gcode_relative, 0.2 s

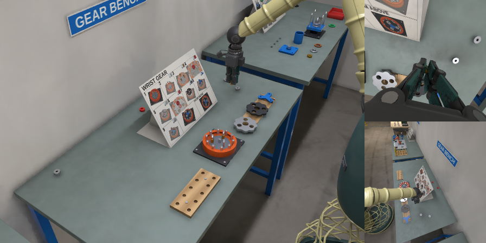R 656 -489 136, 0 0 -100, -38 -92 0, 7. Base. Camera 569 972 1019, 18 -76 -62, -98 -22 -1

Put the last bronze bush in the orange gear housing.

G91 G1 X-1.3 Y38.8 Z-0.4 A0.1 B0.0 C1.8 S6.3
